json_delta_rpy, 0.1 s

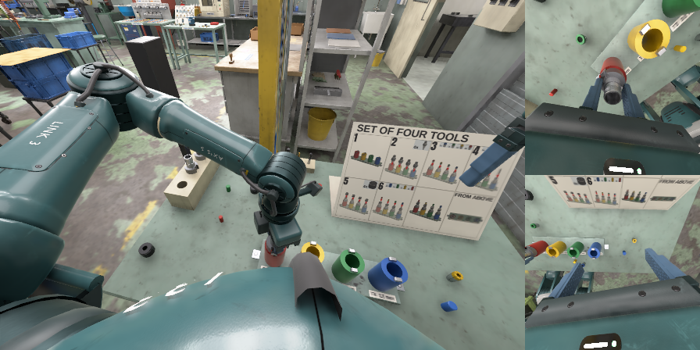R 389 -325 1100, 0 0 -100, 26 -97 0, 110. L 301 27 902, -1 0 -100, -87 -50 1, 35. Base. Head 12 46. Camera 108 17 1314, 68 14 -72, 21 -98 0

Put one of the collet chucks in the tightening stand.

{"left": {"grip": 0.35}}
